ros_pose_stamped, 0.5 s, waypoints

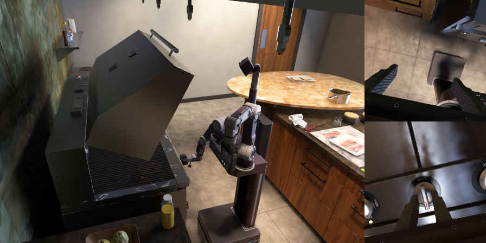R 399 -437 668, 100 1 0, -1 100 0, 27. L 262 331 1187, 0 0 -100, 0 -100 0, 110. Camera 855 1370 2082, -26 -84 -47, -96 29 1
right_pose: {position: {x: 0.3991, y: -0.4365, z: 0.6680}, orientation: {x: -0.002, y: 0.706, z: 0.003, w: 0.708}}
right_gripper: {position: 0.0268}
left_pose: {position: {x: 0.2622, y: 0.3312, z: 1.1874}, orientation: {x: -1.000, y: 0.000, z: 0.000, w: 0.001}}
left_gripper: {position: 0.1100}

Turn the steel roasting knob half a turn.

right_pose: {position: {x: 0.4083, y: -0.4368, z: 0.6680}, orientation: {x: 0.001, y: 0.706, z: 0.000, w: 0.708}}
right_gripper: {position: 0.0270}
left_pose: {position: {x: 0.2622, y: 0.3312, z: 1.1873}, orientation: {x: -1.000, y: 0.000, z: 0.000, w: 0.001}}
